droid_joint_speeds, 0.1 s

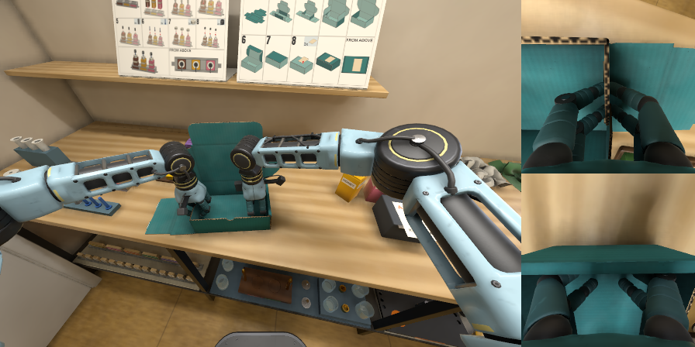R joints 102 4 -112 76 105 -78 -115, 478 9 27, 0 -10 -100, -100 -5 0, 29, tips 18 -27 130, 19 19 128, -19 23 130, -19 -23 130. L joints 92 50 -101 104 -91 81 147, 467 203 16, 1 0 -100, -6 100 0, 0, tips 19 5 129, 19 -7 130, -19 -3 130, -19 8 130. Torso joints 572. Base. Head 0 43. Camera 131 0 498, 73 0 -68, 0 -100 0

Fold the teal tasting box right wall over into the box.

[-0.03, -0.05, 0.00, -0.04, -0.01, 0.01, 0.02, 0.55, 0.008, -0.021, 0.007, 0.000, 0.019, 0.004, 0.000, 0.020, 0.003, 0.000, -0.020, 0.003, 0.00, 0.00, 0.00, 0.00, 0.00, 0.00, 0.00, 1.00, 0.000, 0.000, 0.000, 0.000, 0.000, 0.000, 0.000, 0.000, 0.000, 0.000, 0.000, 0.000, 0.000, 0.000, 0.000, 0.00, 0.00, 0.00]
